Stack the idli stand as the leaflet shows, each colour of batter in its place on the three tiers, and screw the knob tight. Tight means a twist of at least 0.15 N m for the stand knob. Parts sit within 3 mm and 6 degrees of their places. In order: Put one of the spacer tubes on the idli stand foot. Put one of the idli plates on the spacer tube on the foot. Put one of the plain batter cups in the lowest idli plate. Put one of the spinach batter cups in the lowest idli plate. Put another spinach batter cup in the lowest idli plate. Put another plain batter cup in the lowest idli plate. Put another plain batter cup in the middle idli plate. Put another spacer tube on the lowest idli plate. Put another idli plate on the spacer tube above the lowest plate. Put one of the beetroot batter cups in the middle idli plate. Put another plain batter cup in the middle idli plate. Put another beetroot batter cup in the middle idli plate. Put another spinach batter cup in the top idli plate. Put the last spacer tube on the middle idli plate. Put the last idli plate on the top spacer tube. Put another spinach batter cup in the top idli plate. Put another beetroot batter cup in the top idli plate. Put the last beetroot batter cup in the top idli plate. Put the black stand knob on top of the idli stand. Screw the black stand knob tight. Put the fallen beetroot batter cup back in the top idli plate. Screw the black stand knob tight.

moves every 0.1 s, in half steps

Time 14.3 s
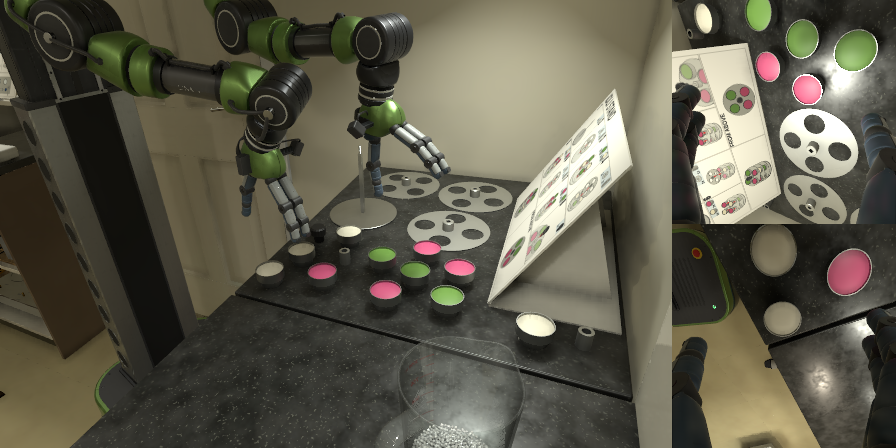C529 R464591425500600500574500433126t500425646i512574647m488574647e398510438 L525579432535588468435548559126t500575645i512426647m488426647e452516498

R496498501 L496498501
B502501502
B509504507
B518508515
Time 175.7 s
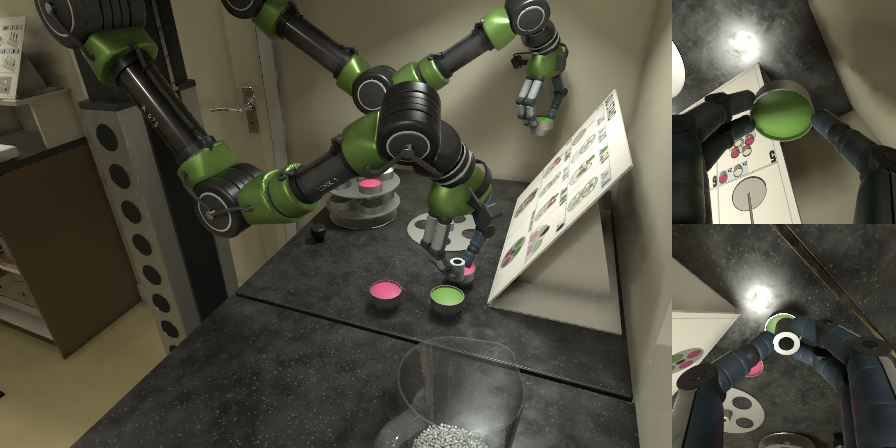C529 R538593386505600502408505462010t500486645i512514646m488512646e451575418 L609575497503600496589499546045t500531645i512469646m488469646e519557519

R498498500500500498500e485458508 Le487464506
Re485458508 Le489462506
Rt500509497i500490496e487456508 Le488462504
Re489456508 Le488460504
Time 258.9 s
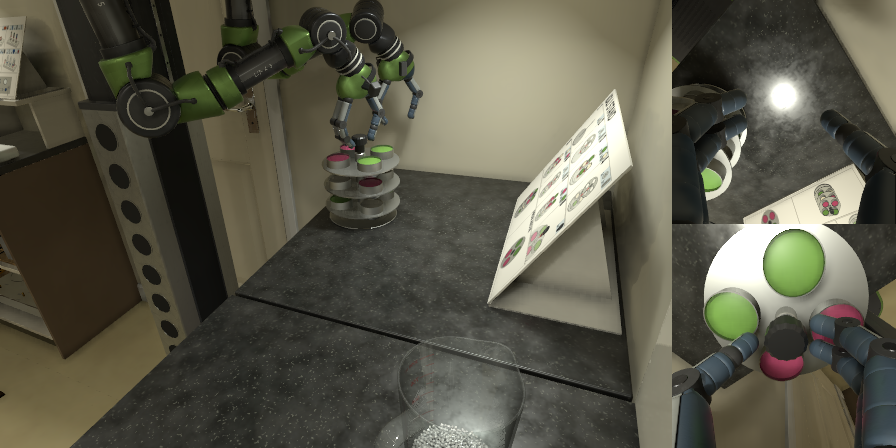C529 R507575487500600500415500448042t500470645i512529647m488529647e413542450 L532576528500600500594500533060t500539645i512462646m488462647e437541550

R498498500500488500500
R496498501500464500500
R496498501500434500500
R498498500500408500500
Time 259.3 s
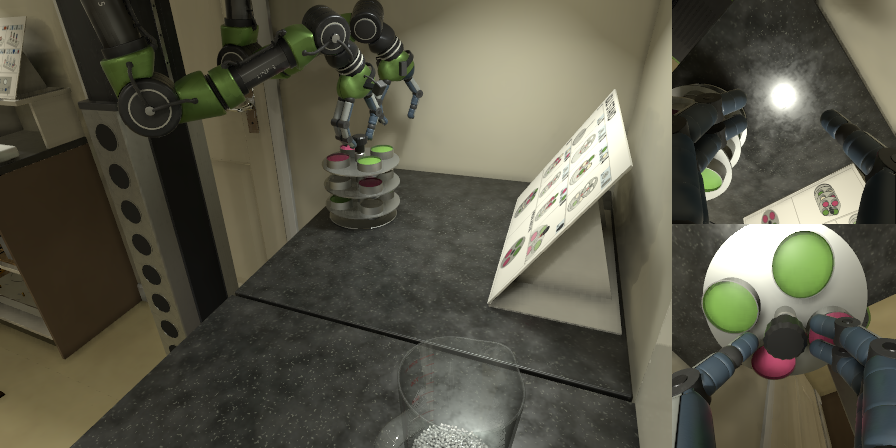C529 R507575487500600500429500430042t500470645i512529647m488529647e414542450 L532576528500600500594500533060t500539645i512462646m488462647e437541550

R498498500500388500500
R498496500500374500500
R496496501502368500500
R498496500502370500500
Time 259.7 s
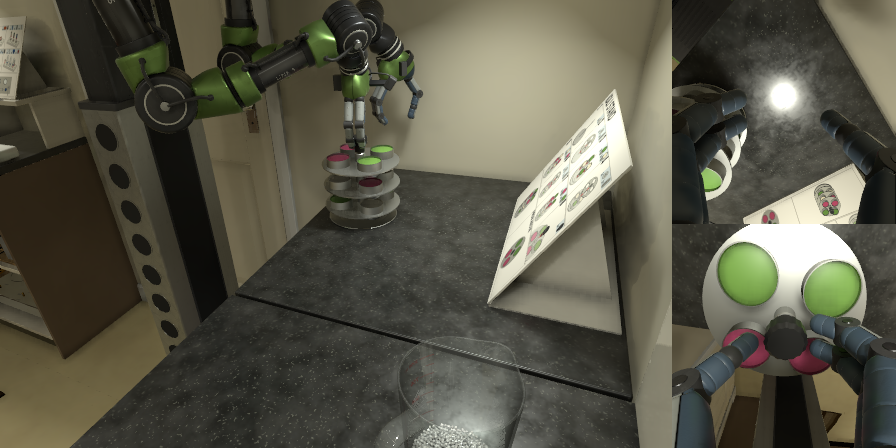C529 R506575487500600499491499400042t500470645i512529647m488529647e422540451 L532576528500600500594500533060t500539645i512462646m488462647e437541550

R498498500502382500500
R498498500502398500500
R496498499502424502500
R496498501500456502500
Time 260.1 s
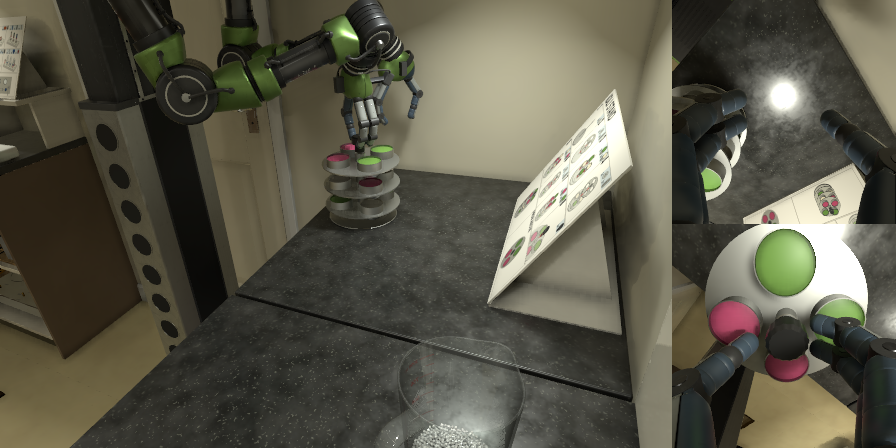C529 R506575487501600500544500410042t500470645i512529647m488529647e431538452 L532577528500600500594500533060t500539645i512462646m488462647e436541550

hold
hold
Rt500505500i500494500m500495500
R498498498500500500500
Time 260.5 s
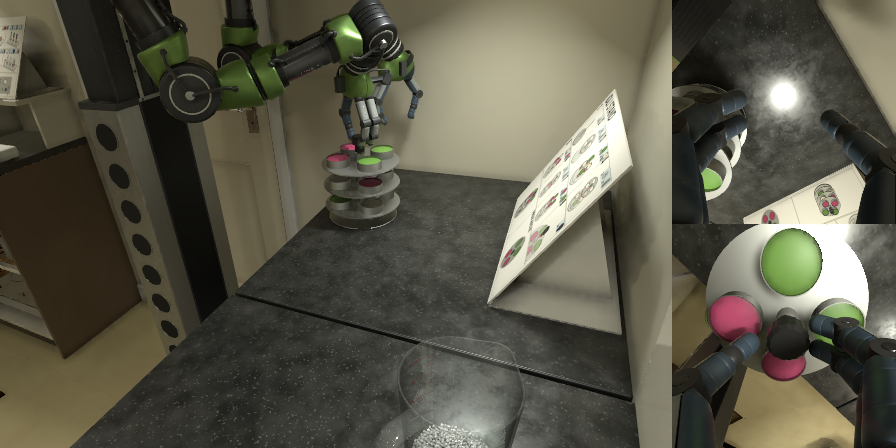C529 R506575487500600500549500413038t500472645i512527647m488527647e432537453 L532576528500600500594500533060t500539645i512462646m488462647e436541550

Rt500505500m500495500
Rt500505500i500494500m500495500
Rt500505500i500494500m500495500
Rt500505500i500499500m500498500
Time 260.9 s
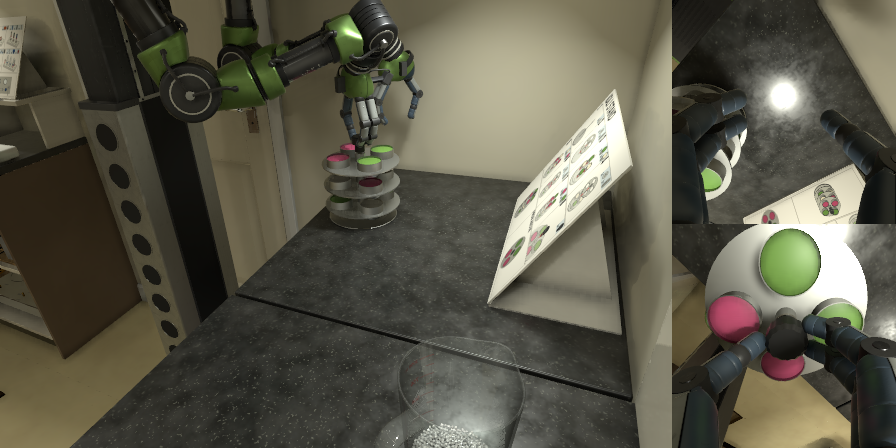C529 R506575487500600500549500413028t500478646i512523647m488523647e432537453 L532576528500600500594500533060t500539645i512462646m488462647e436541550

Rt500501500i500498499
R496500501t500505498i500494498m500495499
Rt500510496i500489497m500491497
Rt500513495i500488496m500489496
R498500500500510500500
R498500500500526500500i500488496
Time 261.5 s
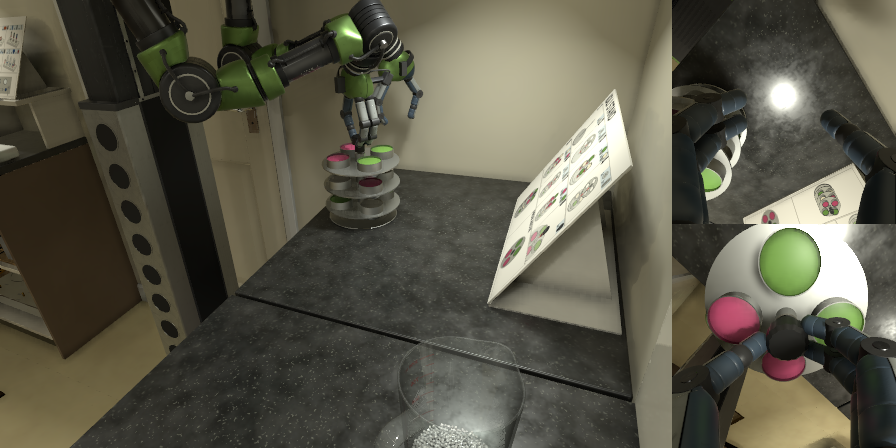C529 R506575487500600500546500411025t500479645i512522647m488522646e432537453 L532577528500600500594500533060t500539645i512462646m488462647e436541550

R498500500500550500500m500490497
R498500500500570500500
R498502500500588500500
R498502498500602498500
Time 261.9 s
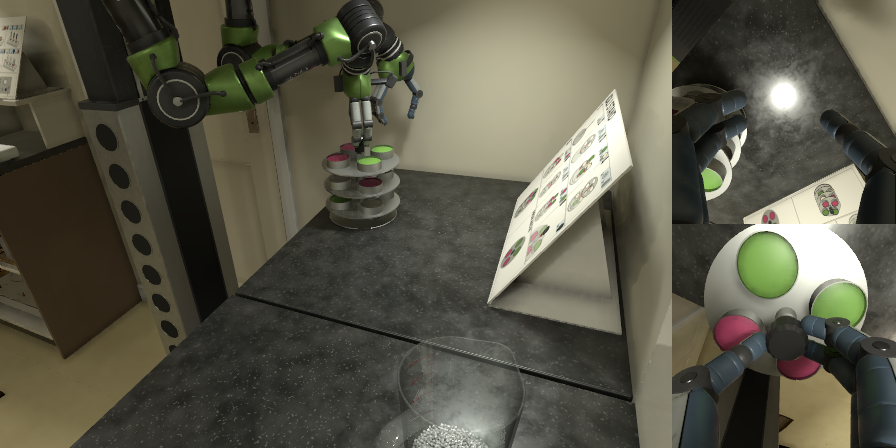C529 R507575487499600499508499400025t500479645i512522646m488521646e427539451 L532576528500600500594500533060t500539645i512462646m488462647e436541550

R498500498502610498500
R498500498502614498500
R498500498502612498500
R498500498502606498500
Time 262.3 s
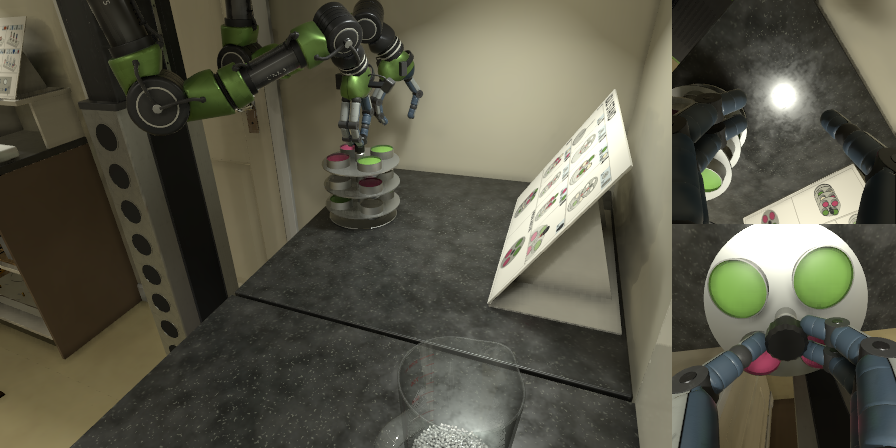C529 R507575487500600500447500415025t500479645i512521646m488521646e418541450 L532577528500600500594500533060t500539645i512462646m488462647e437541550

R498500498500594498500
R496500501500580498500
R496500501500558498500
R496500501
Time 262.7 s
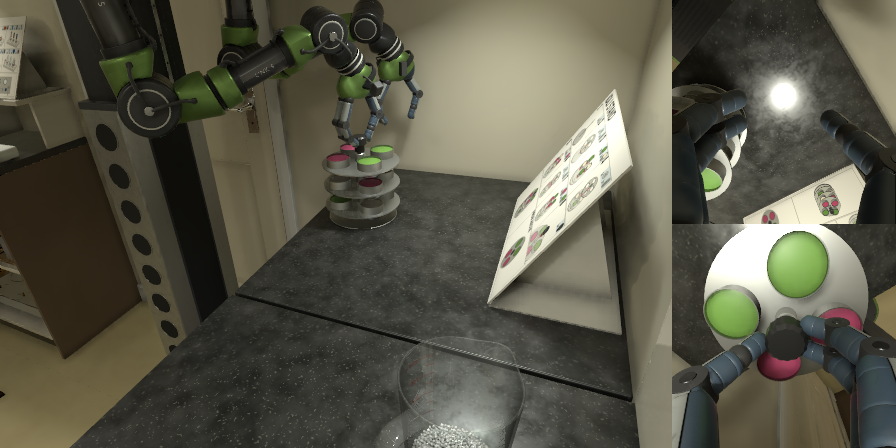C529 R507575487500600500416500445025t500479645i512521646m488521646e413542450 L532577528500600500594500533060t500539645i512462646m488462647e437541550

R496500501500514500500
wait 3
Rt500509497i500492498m500493498
Rt500503499i500497499m500498499
Rt500499500i500501500m500501500
Rt500498500i500502500m500502500
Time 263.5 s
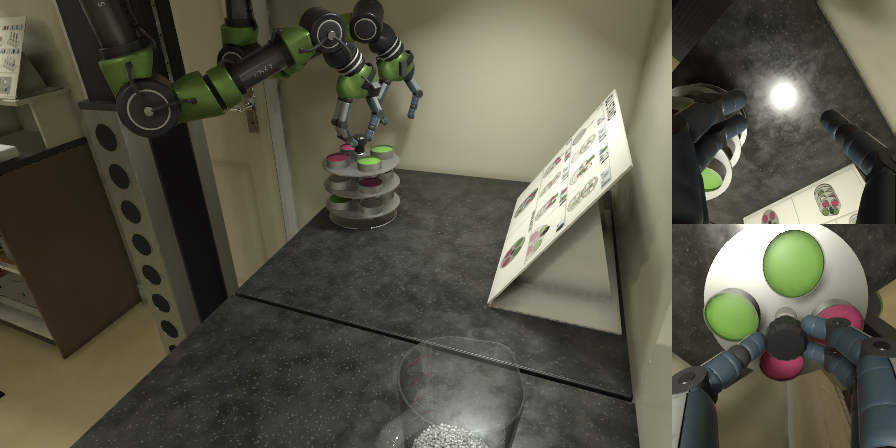C529 R507575487500600500415500448028t500477645i512522646m488522646e413542450 L532576528500600500594500533060t500539645i512462646m488462647e436541550

Rt500497500i500503500m500503500
Rt500496500i500504500m500504500
Rt500494500i500506500m500506500
hold
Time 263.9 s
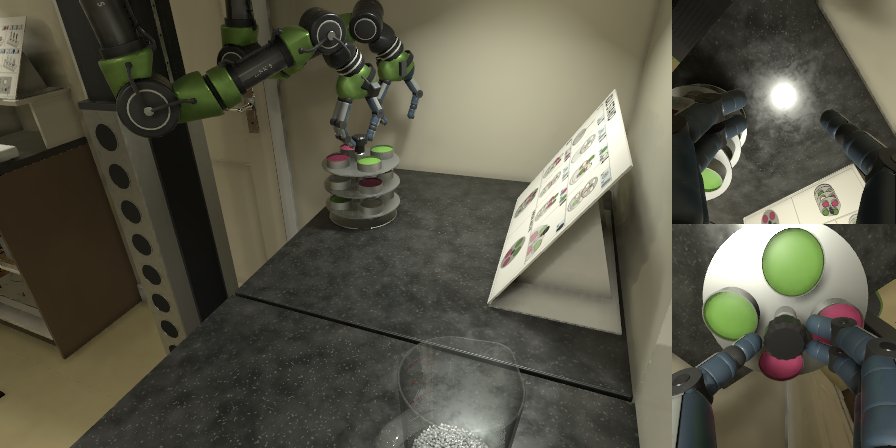C529 R507576487500600500415500448038t500472645i512527647m488527646e413542450 L532576528500600500594500533060t500539645i512462646m488462647e437541550

Ri500503500
hold
R498498500500496500500
R498498500500476500500
R496496501500450500500
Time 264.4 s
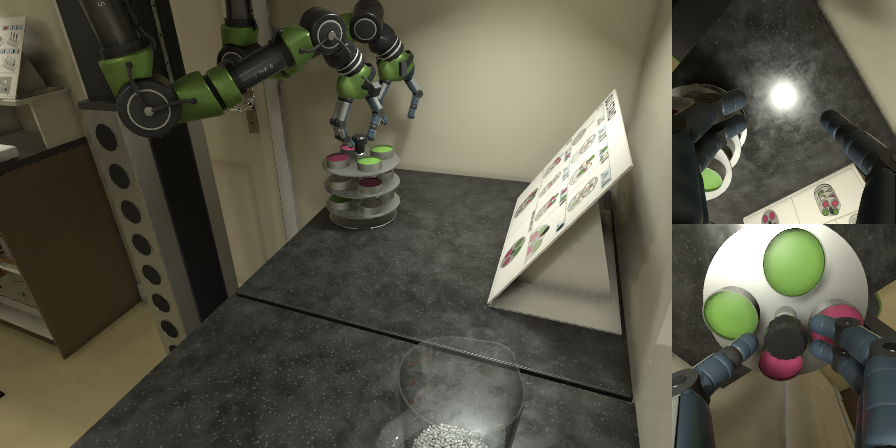C529 R507576487500600500417500445042t500470645i512529647m488529646e413542450 L532576528500600500594500533060t500539645i512462646m488462647e437541550

R496498501500420500500
R496498501500398500500
R496498501500380500500
R498498500502370500500
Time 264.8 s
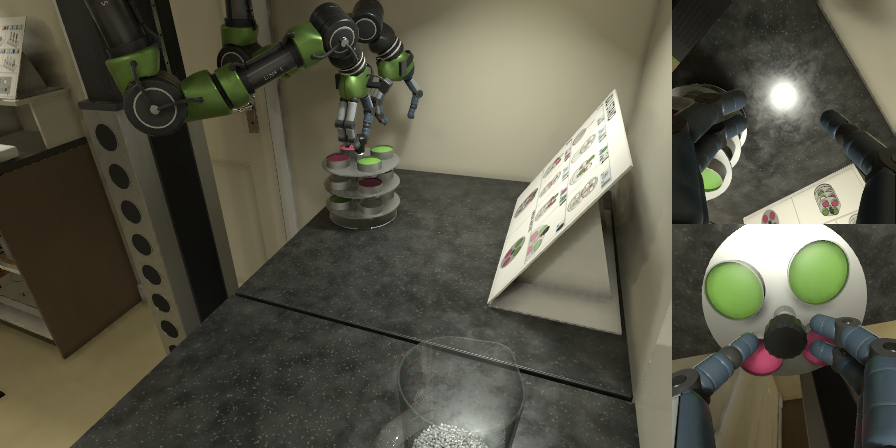C529 R506575487500600499455499411042t500470645i512529647m488529646e418541450 L532576528500600500594500533060t500539645i512462646m488462647e437541550

R498498500502368500500
R498498500502374500500
R498496500502390500500
R498496500502410502500
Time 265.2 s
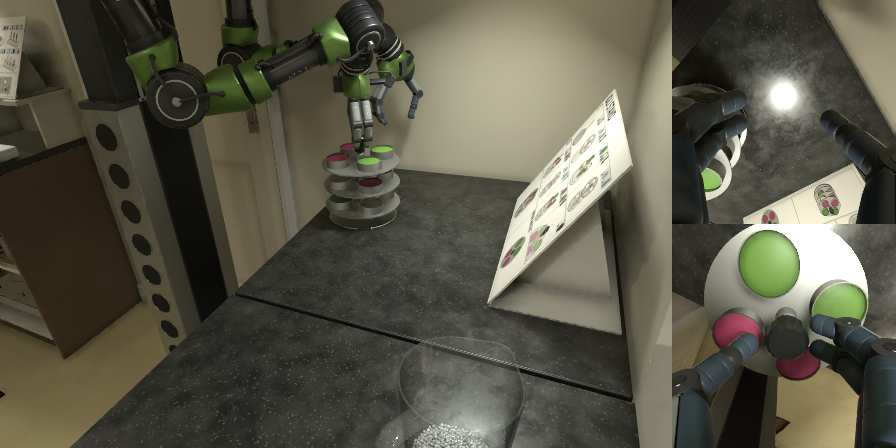C529 R506576487501600499525499403042t500470645i512529647m488529646e428539452 L532577528500600500594500533060t500539645i512462646m488462647e437541550

R498496500500440502500
hold
hold
R498500498500498500500t500503500i500496500m500497500
